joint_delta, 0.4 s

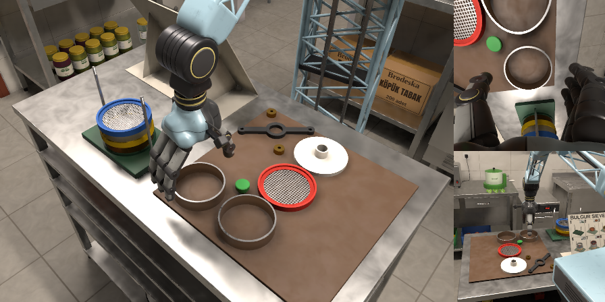R joints -11 61 -17 77 21 45 7, 863 5 94, 0 0 -100, 94 -35 0, 150, tips 0 -88 176, 30 85 178, 0 85 178, -30 85 178. Torso joints 667. Base. Camera 1326 393 718, -60 -40 -69, -55 84 -1

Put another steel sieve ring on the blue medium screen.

R501528502492511481494501t500500500i500500500m500501500r500500500
